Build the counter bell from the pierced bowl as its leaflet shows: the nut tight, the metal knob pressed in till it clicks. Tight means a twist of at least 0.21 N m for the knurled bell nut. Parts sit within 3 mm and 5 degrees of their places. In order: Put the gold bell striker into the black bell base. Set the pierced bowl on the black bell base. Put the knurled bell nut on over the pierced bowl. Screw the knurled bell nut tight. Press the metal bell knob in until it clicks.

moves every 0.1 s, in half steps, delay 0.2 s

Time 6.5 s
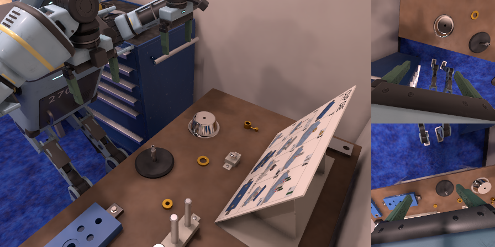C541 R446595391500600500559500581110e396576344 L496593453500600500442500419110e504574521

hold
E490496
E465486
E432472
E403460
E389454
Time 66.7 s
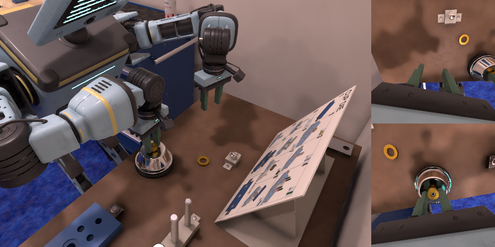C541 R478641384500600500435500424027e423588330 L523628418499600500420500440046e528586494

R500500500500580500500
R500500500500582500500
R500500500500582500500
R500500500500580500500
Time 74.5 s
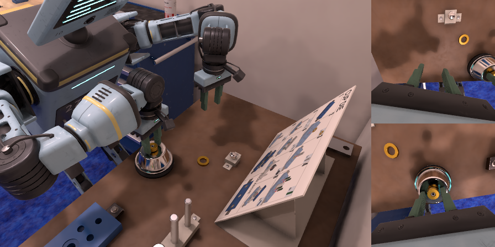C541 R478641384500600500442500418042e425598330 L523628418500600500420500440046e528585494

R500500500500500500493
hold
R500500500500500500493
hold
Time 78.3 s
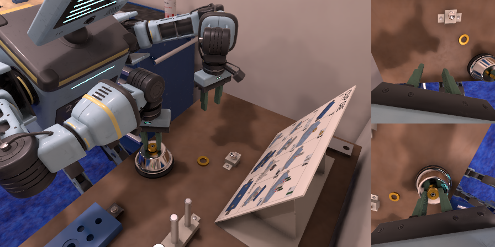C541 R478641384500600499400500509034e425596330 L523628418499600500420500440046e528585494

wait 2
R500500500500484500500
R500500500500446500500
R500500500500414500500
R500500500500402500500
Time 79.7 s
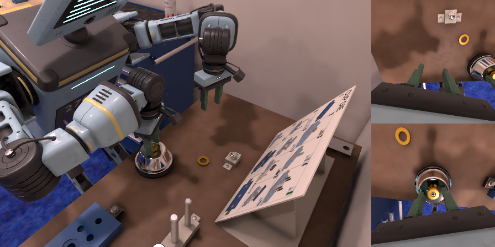C541 R478641384500600499482499402042e425600330 L523628418499600500420500440046e528585494

R500500500500400500500
R500500500500398500500
R500500500501398502500
R500502500499400503500
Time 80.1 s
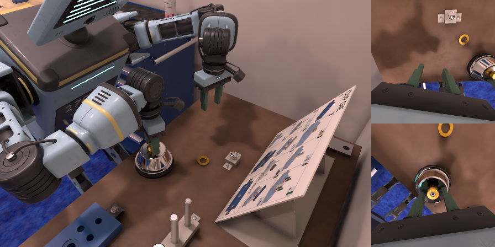C541 R478641384501600499553499416042e425602330 L523628418499600500420500440046e528585494

R501502502498400501500
R501500502500422500500
R500498500500460500500
hold
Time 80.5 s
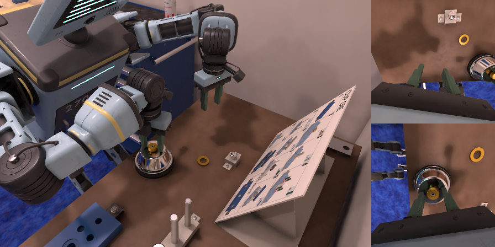C541 R478641384500600499597500474042e426603331 L523628418499600500420500440046e528585494

hold
hold
hold
R500500500500500500493
hold
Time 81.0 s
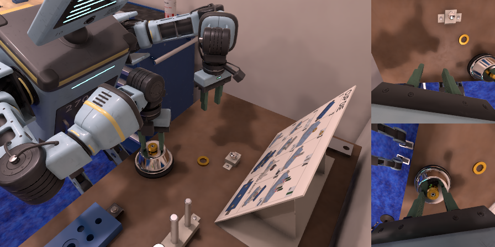C541 R478641384500600499600500492042e426603331 L523628418499600500420500440046e528585494

R500500500500500500493
hold
R500500500500500500493
hold
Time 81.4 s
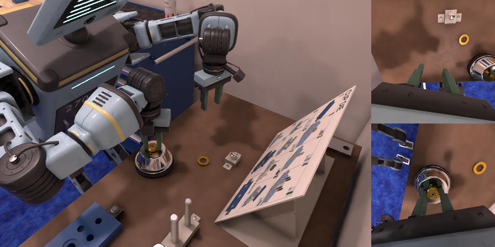C541 R478641384500600499600500492028e426603331 L523628418499600500420500440046e528585494

R500500500500500500493
R500500500500500500504
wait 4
R500500500500518500500
R500500500502550499500
R502500499502572499500
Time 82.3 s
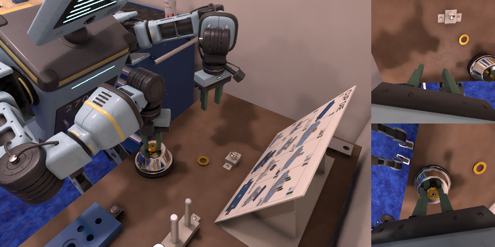C541 R478641384500600499600500492027e426603331 L523628418499600500420500440046e528585494

R502500499500578500500
R502500499499580498500
R500500500499580498500
R500500500499580498500
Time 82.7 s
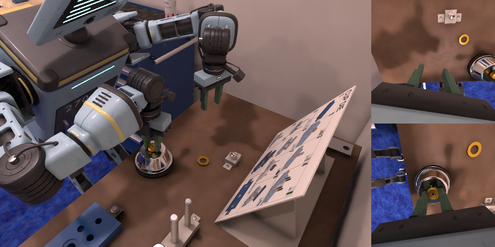C541 R478641384500600500586500449027e426603331 L523628418500600500420500440046e528585494

R500500500500578500500
R500500500500578500500
R500500500500580500500
R500500500500580500500
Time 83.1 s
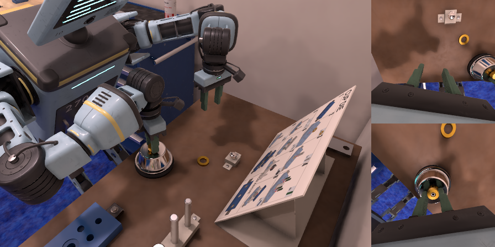C541 R478641384500600499543499410027e426603330 L523628418499600500420500440046e528585494

R500500500500580500500
R500500500499580498500
R500500500499580498500
R500500500500578500500
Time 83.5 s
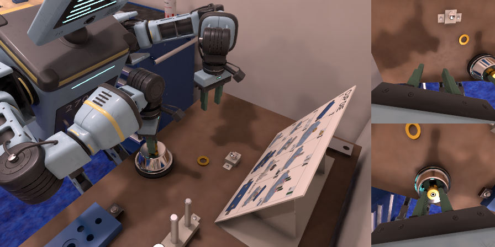C541 R478641384500600499485499401027e426603330 L523628418499600500420500440046e528585494

R500500500500578500500
R500500500500580500500
R500500500500580500500
R500500500500580500500
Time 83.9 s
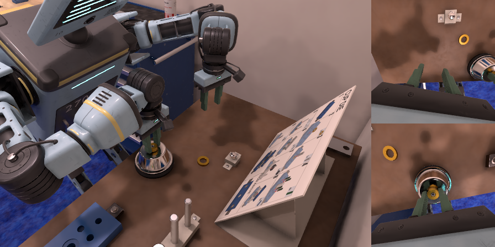C541 R478641384500600499433499426027e426602330 L523628418499600500420500440046e528585494

R500500500500580500500
R500500500500580500500
R500500500499578498500
R500500500499574498500
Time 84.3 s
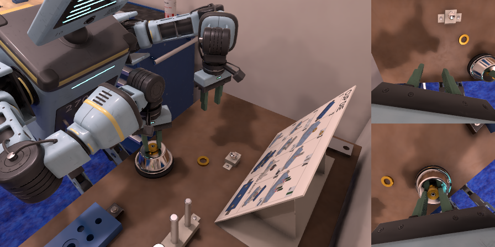C541 R478641384500600499403499476027e426602330 L523628418499600500420500440046e528585494

R500500500500548500500
hold
hold
hold
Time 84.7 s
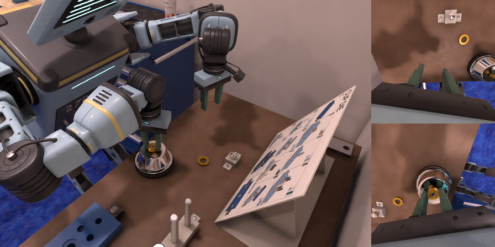C541 R478641384500600499403500525027e426601330 L523628418499600500420500440046e528585494

R500500500500500500515
hold
hold
hold
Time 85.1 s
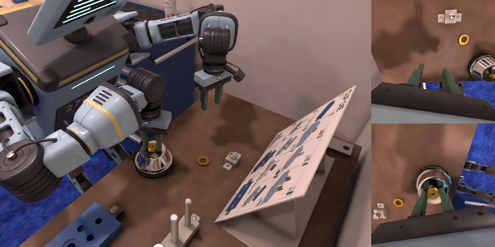C541 R478641384500600499403500526038e426601330 L523628418499600500420500440046e528585494

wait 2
R500500500500478500500
R500500500500438500500
R500500500500410500500
R500500500500400500500
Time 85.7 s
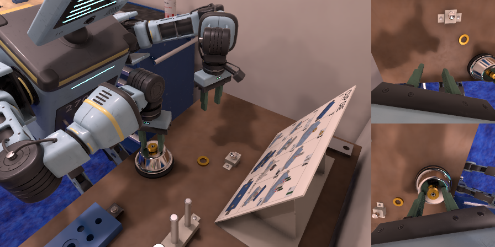C541 R478641384500600499402500520042e426601330 L523628418499600500420500440046e528585494

R500500500501398502500
R500500500499398503500
R500500500498400501500
R498500501500400500500
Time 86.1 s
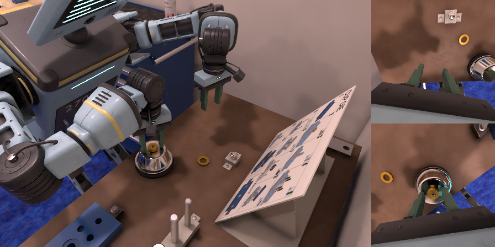C541 R478641384500600499412500452042e426603330 L523628418499600500420500440046e528585494

R498500501500398500500
R500500500500398500500
R503500501500400500500
R502500499501400502500
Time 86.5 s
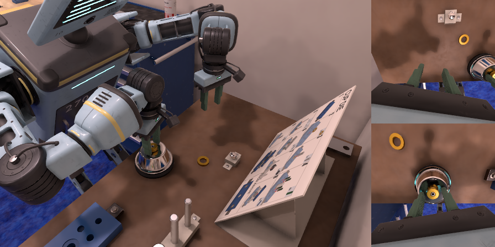C541 R478641384500600499469499405042e426604331 L523628418499600500420500440046e528585494

R500500500501400502500
R500502500500400500500
R500500500500398500500
R500500500500398500500
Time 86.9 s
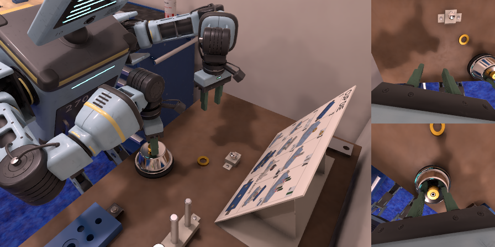C541 R478641384500600499541499409042e426605331 L523628418499600500420500440046e528585494

R500500500500400500500
R500500500500430500500
R500500500500470500500
R500500500
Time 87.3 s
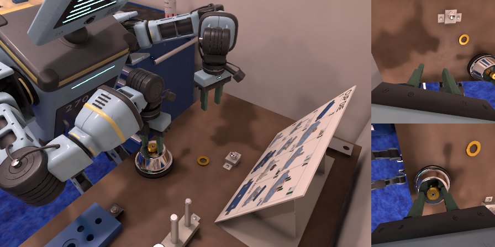C541 R478641384501600500592499461042e426606331 L523628418499600500420500440046e528585494

hold
hold
R500500500500500500493
hold
hold
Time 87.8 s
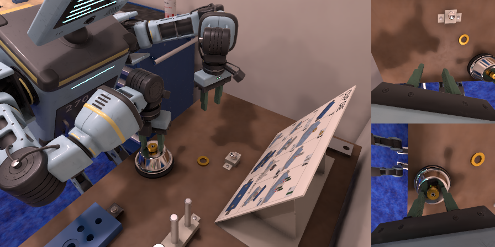C541 R478641384501600500597499474042e426606331 L523628418499600500420500440046e528585494

R500500500500500500493
hold
R500500500500500500493
hold
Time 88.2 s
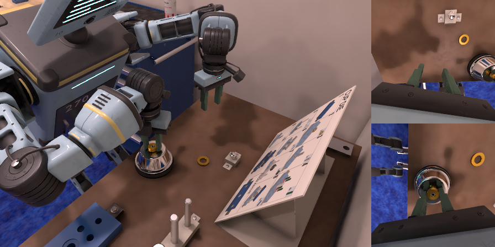C541 R478641384501600500597499474028e426606331 L523628418499600500420500440046e528585494

hold
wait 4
R500500500500510500500
R500500500500540500500
R500500500500568500500
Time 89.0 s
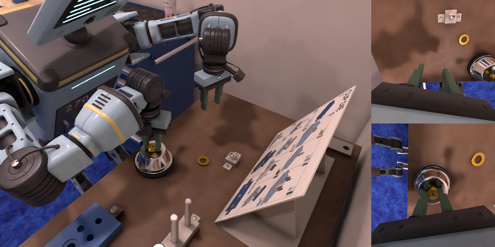C541 R478641384501600500597499474027e426606331 L523628418499600500420500440046e528585494

R500500500500578500500
R500500500500580500500
R500500500500580500500
R500500500500580500500
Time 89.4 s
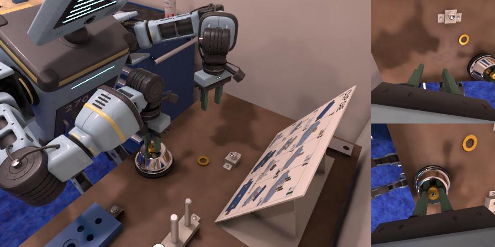C541 R478641384501600499578499437027e426606331 L523628418499600500420500440046e528585494

R500500500500580500500
R500500500500582500500
R500500500499582498500
R500500500499580498500
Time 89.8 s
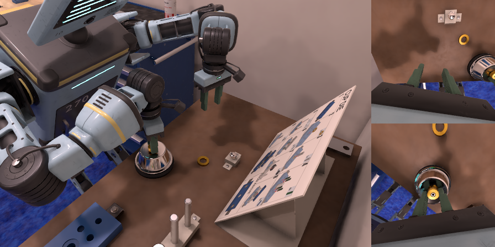C541 R478641384500600499529499404027e426606331 L523628418499600500420500440046e528585494

R500500500500580500500
R500500500500580500500
R500500500500580500500
R500500500499580498500
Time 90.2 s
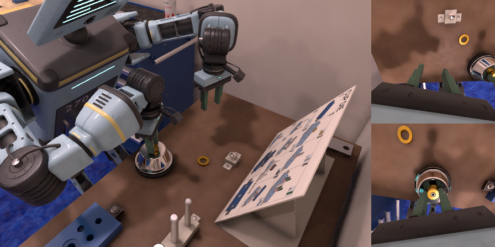C541 R478641384500600499470499405027e426605331 L523628418499600500420500440046e528585494

R500500500499582498500
R500500500500582500500
R500500500500580500500
R500500500500580500500
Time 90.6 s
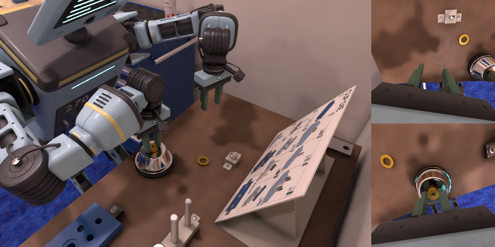C541 R478641384500600498422499438027e426605331 L523628418499600500420500440046e528585494

R500500500500580500500
R500500500500580500500
R500500500499572498500
R500500500499542498500
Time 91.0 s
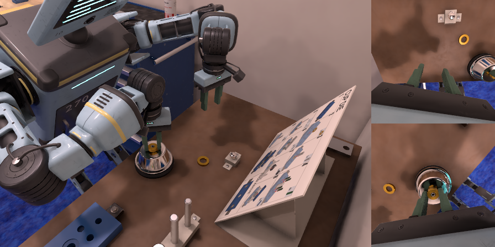C541 R478641384499600499400499493026e426605331 L523628418499600500420500440046e528585494

hold
hold
R500500500500500500516
hold
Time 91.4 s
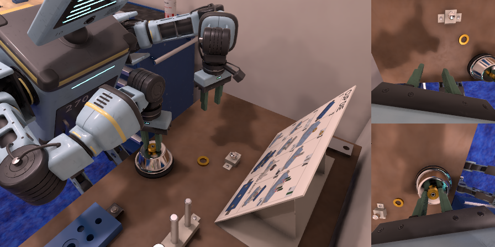C541 R478641384499600499403500526026e426605331 L523628418499600500420500440046e528585494

hold
hold
hold
R500500500500488500500
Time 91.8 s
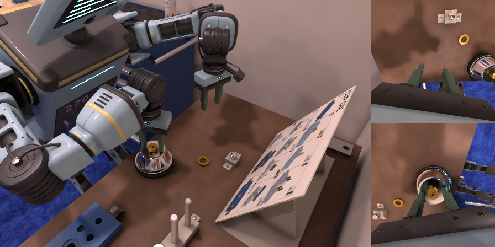C541 R478641384499600499403500526042e426605331 L523628418499600500420500440046e528585494

R500500500500450500500
R500500500500416500500
R500500500500402500500
R500500500500400500500
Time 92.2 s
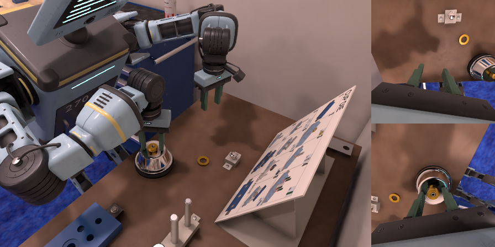C541 R478641384500600498400500502042e426605331 L523628418499600500420500440046e528585494

R500500500500398500500
R500500500499398503500
R500500500499400503500
R500500500500400500500
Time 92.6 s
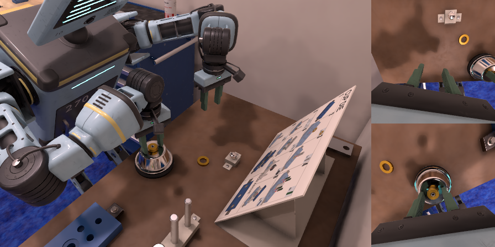C541 R478641384500600498425499434042e426606331 L523628418499600500420500440046e528585494

R500500500500398500500
R500500500500398500500
R502500499500400500500
R502500499500400500500
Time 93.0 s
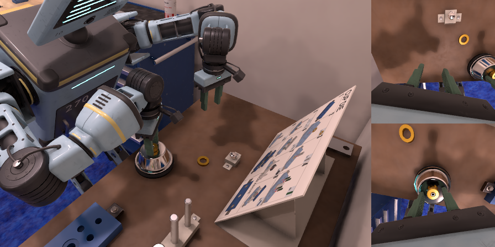C541 R478641384501600498491499400042e426606331 L523628418500600500420500440046e528585494

R500500500501398502500
R501500502501398502500
R501500502500400500500
R500500500500400500500
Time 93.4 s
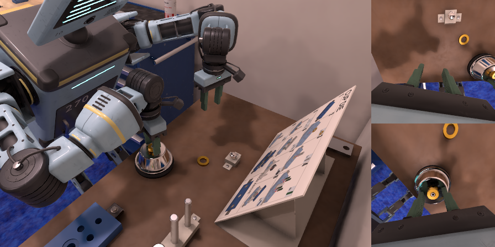C541 R478641384501600500561499421042e426607331 L523628418499600500420500440046e528585494

R497500499500418500500
R500500500500456500500
R500500500
hold
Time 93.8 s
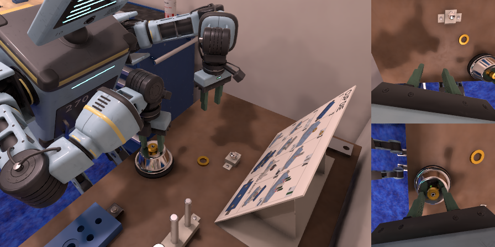C541 R478641384501600500596499473042e426608331 L523628418499600500420500440046e528585494

hold
hold
R500500500500500500493
hold
R500500500500500500493
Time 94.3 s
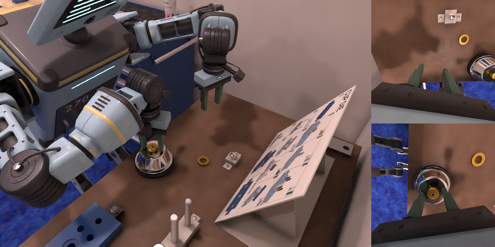C541 R478641384501600500597499474042e426608331 L523628418499600500420500440046e528585494

hold
R500500500500500500493
hold
hold
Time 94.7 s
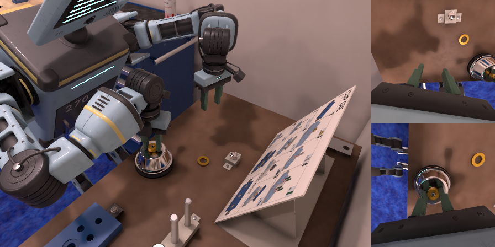C541 R478641384501600500597499474027e426608331 L523628418499600500420500440046e528585494

hold
R500500500500500500493
R500500500500500500504
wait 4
R500500500500516500500
R500500500500546500500
R500500500500570500500
R500500500500580500500
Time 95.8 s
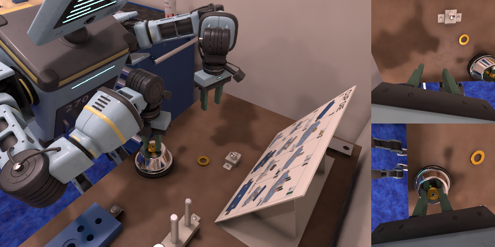C541 R478641384501600500594499466026e426608331 L523628418499600500420500440046e528585494

R500500500500582500500
R500500500500580500500
R500500500500580500500
R500500500499582498500
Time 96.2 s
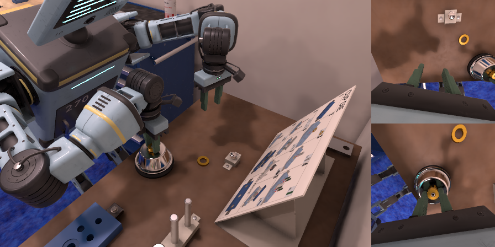C541 R478641384501600500560499420026e426608331 L523628418499600500420500440046e528585494

R500500500499582498500
R500500500500580500500
R500500500500580500500
R500500500500580500500
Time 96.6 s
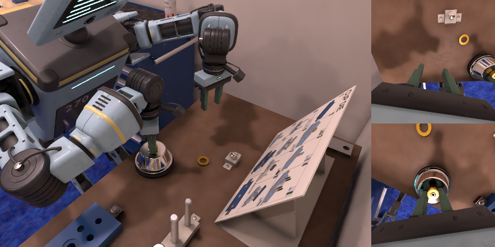C541 R478641384501600499504499400026e426608331 L523628418499600500420500440046e528585494

R500500500500580500500
R500500500499580498500
R500500500499582498500
R500500500500582500500
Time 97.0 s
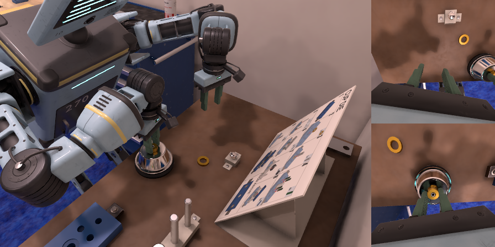C541 R478642384500600499447499415026e427608331 L523628418499600500420500440046e528585494

R500500500500580500500
R500500500500580500500
R500500500500580500500
R500500500500580500500
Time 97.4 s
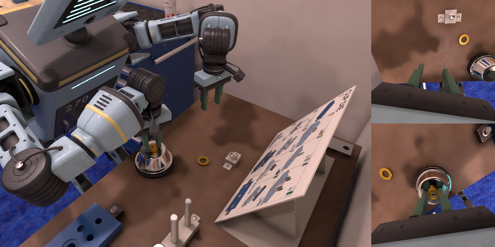C541 R478642384500600498409499460026e427608332 L523628418499600500420500440046e528585494

R500500500499582498500
R500500500499566498500
R500500500500534500500
hold
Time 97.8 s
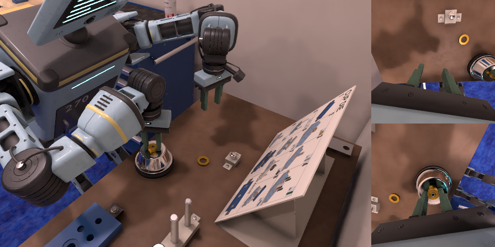C541 R478642384499600498402500517026e427608332 L523628418499600500420500440046e528585494

hold
R500500500500500500516
hold
hold
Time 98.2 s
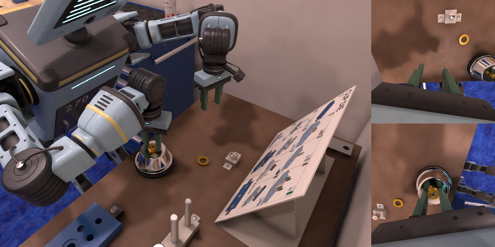C541 R478642384499600498403499526026e427608332 L523628418499600500420500440046e528585494

hold
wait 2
R500500500500482500500
R500500500500442500500
R500500500500412500500
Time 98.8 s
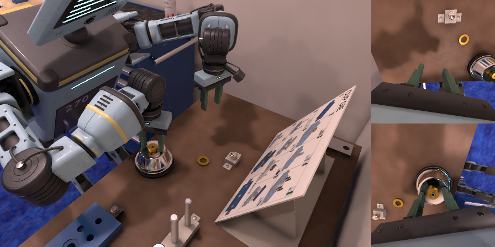C541 R478642384499600498403499526042e427608332 L523628418499600500420500440046e528585494

R500500500500400500500
R500500500500398500500
R500500500501398502500
R500500500499400503500
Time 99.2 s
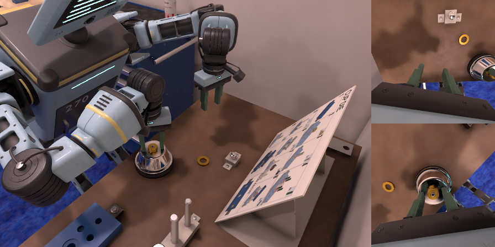C541 R478642384500600498404499471042e427608332 L523628418499600500420500440046e528585494

R500500500498400501500
R500500500500400500500
R502500499500398500500
R502500499500398500500
